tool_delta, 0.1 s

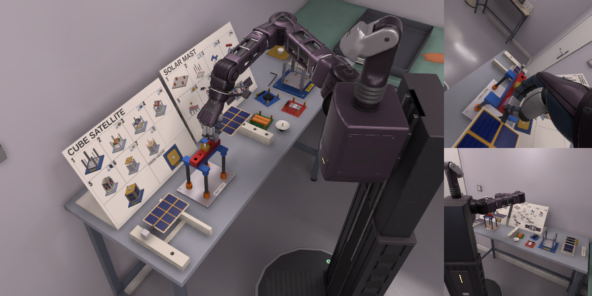R -27 902 945, 3 100 5, -56 5 -83, 15, tips 13 25 104, 20 52 105, 5 52 105, -8 36 47, -18 35 43. Base. Camera 1099, 0 71 70, 100 0 0

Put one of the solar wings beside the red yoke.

R500501500500500500502t500498500i500502500m500502500r500500500l500500500 B500500500
